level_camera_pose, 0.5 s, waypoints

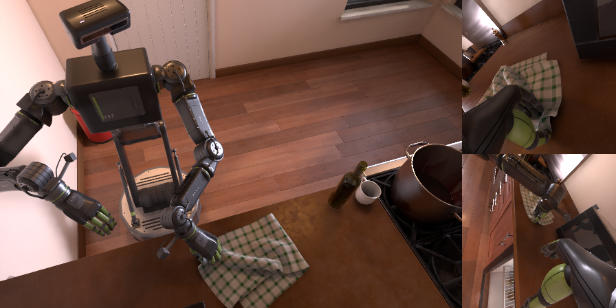R -397 864 356, -3 100 -8, 95 0 -30, 96, tips 15 -12 123, 21 106 124, 4 106 125, -13 107 122, -28 104 102. L -59 1011 277, -2 100 -6, -92 1 39, 33, tips 15 -21 125, 21 -70 125, 4 -70 125, -12 -70 122, -27 -90 109. Camera 1946, 3 81 58, 100 -3 0
R401716339497600492595500470096t500500500i500500500m500500500r500500500l500500500 L485753319498600494408501539033t500500500i500500500m500500500r500500500l500500500

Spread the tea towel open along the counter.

L485753319498600494408501539015t499491500i500510500m500510500r500510500
